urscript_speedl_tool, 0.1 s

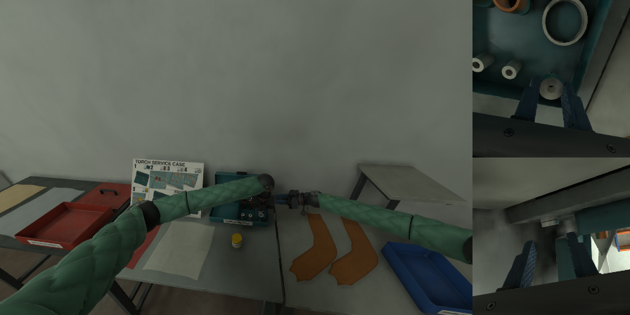R 239 674 689, -84 37 39, -42 0 -91, 40. L 127 663 566, -1 100 0, 99 1 -14, 27. Camera 717, 0 49 87, 100 0 0

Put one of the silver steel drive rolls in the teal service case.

speedl(in_tool([0.000, 0.000, 0.000, 0.00, 0.00, 0.00]), a=5) # right
rq_move(161) # right
speedl(in_tool([0.004, -0.002, 0.022, 0.00, 0.00, 0.00]), a=5) # left
rq_move(215) # left
